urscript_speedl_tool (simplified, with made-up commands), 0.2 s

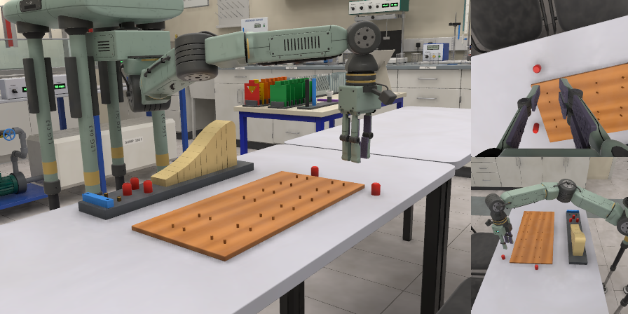R 265 231 1047, -1 100 1, -81 0 -59, 34. Base. Camera 1081, -1 22 98, 100 4 0

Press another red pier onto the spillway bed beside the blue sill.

speedl(in_tool([0.086, -0.116, 0.116, -0.03, 0.04, 0.07]), a=5)
rq_move(182)
set_base([0.000, 0.000, 0.00])
